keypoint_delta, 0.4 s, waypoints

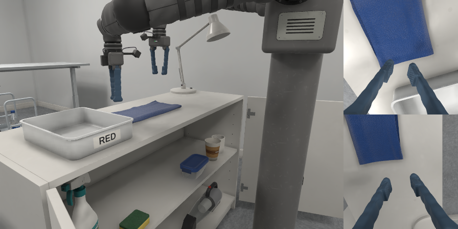R -59 96 1163, 0 100 0, -81 0 58, 40. L -207 166 869, 0 100 0, 43 0 -90, 30. Camera 1035, 0 26 97, 100 0 0

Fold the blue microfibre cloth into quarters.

R470403570501501501501501501 L508503499467499496533499503
